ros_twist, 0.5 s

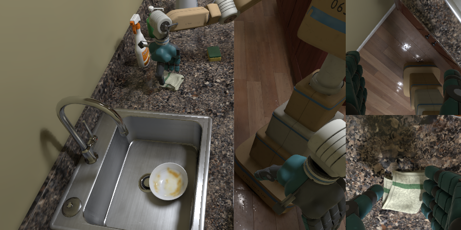R 549 -501 932, 0 -5 -100, -79 -61 3, 79, tips 0 -54 181, 43 51 184, 14 51 184, -14 51 184, -43 51 184. L 651 242 1037, 0 0 -100, 0 -100 0, 156, tips 0 97 180, 43 -93 183, 14 -93 183, -14 -93 183, -43 -93 183. Camera 974 258 1650, -32 -56 -77, -81 58 -8

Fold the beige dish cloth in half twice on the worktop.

right_twist: {linear: {x: -0.017, y: 0.002, z: 0.002}, angular: {x: 0.06, y: 0.00, z: -0.48}}
right_gripper: {position: 0.095}
right_thumb: {thumb_x: 0.000, thumb_y: -0.013, thumb_z: 0.000}
right_index: {index_x: 0.000, index_y: 0.014, index_z: 0.000}
right_middle: {middle_x: 0.000, middle_y: 0.014, middle_z: 0.000}
right_ring: {ring_x: 0.000, ring_y: 0.014, ring_z: 0.000}
right_little: {little_x: 0.000, little_y: 0.014, little_z: 0.000}
left_twist: {linear: {x: -0.001, y: 0.000, z: 0.000}, angular: {x: 0.00, y: 0.00, z: 0.00}}
left_gripper: {position: 0.156}
left_thumb: {thumb_x: 0.000, thumb_y: 0.000, thumb_z: 0.000}
left_index: {index_x: 0.000, index_y: 0.000, index_z: 0.000}
left_middle: {middle_x: 0.000, middle_y: 0.000, middle_z: 0.000}
left_ring: {ring_x: 0.000, ring_y: 0.000, ring_z: 0.000}
left_little: {little_x: 0.000, little_y: 0.000, little_z: 0.000}
